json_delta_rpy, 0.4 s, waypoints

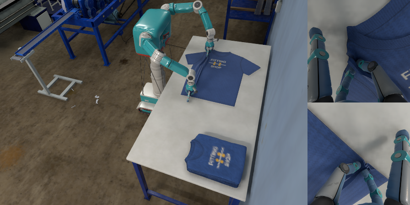R 514 -483 14, 1 0 -100, -100 3 -1, 3, tips 0 -3 123, 88 0 115, 0 14 123, -90 0 114. L 530 135 14, 0 0 -100, 100 -3 0, 1, tips 0 3 123, 88 0 116, 0 -12 123, -88 0 115. Base. Camera 862 -1801 1425, -32 60 -74, 92 37 -11

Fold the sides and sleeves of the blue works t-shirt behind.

{"right": {"position": {"x": -1.0, "y": -1.1, "z": 0.3}, "rotation": {"roll": -0.1, "pitch": 0.2, "yaw": 0.0}, "grip": 0.00, "thumb": {"thumb_x": 0.0, "thumb_y": 15.3, "thumb_z": -10.4}, "index": {"index_x": -6.7, "index_y": 0.0, "index_z": 4.1}, "middle": {"middle_x": 0.0, "middle_y": -22.4, "middle_z": -13.4}, "ring": {"ring_x": 7.4, "ring_y": 0.0, "ring_z": 4.5}}, "left": {"position": {"x": -0.9, "y": 1.1, "z": -0.6}, "rotation": {"roll": 0.2, "pitch": 0.3, "yaw": 0.0}, "grip": 0.00, "thumb": {"thumb_x": 0.0, "thumb_y": -16.7, "thumb_z": -11.0}, "index": {"index_x": -1.8, "index_y": 0.0, "index_z": 1.3}, "middle": {"middle_x": 0.0, "middle_y": 23.4, "middle_z": -14.9}, "ring": {"ring_x": 3.3, "ring_y": 0.0, "ring_z": 1.9}}, "base": {"forward": 0.2, "left": 0.0, "turn_left": 0.0}}
